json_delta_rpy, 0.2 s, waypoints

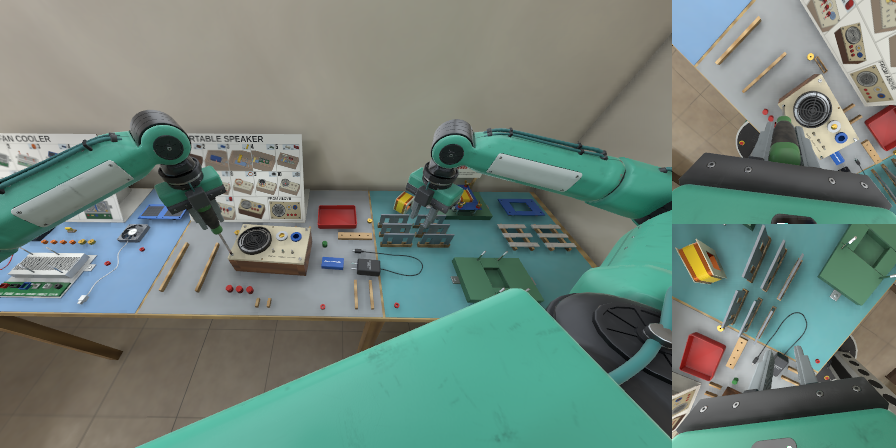R 424 -374 188, 0 0 -100, -94 -34 0, 30. L 567 128 222, 2 2 -100, 33 -94 -1, 29. Base. Head -20 49. Camera 127 -29 619, 62 -23 -75, -34 -94 0

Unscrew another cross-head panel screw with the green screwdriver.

{"right": {"position": {"x": 0.2, "y": 0.2, "z": 0.0}, "rotation": {"roll": 0.5, "pitch": 0.2, "yaw": -0.3}}, "left": {"position": {"x": -0.1, "y": 1.5, "z": -2.8}, "rotation": {"roll": -0.2, "pitch": -0.4, "yaw": 28.9}, "grip": 0.00}, "base": {"forward": 0.1, "left": 0.5, "turn_left": 0.0}, "head": {"pan": -0.1, "tilt": 0.0}}
